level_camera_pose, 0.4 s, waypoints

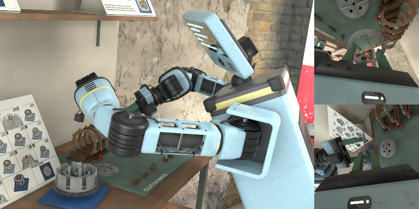R -84 398 1406, -78 55 -31, 28 74 60, 21. L -128 421 1384, 29 75 60, -56 -37 74, 58. Base. Camera 602, 2 24 97, 100 -9 0
R479600602422555469528574560021 L468605596529575560444463574058 B500500500

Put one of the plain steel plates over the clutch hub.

R483597603422555469528574560021 L468605596528574560444462574063
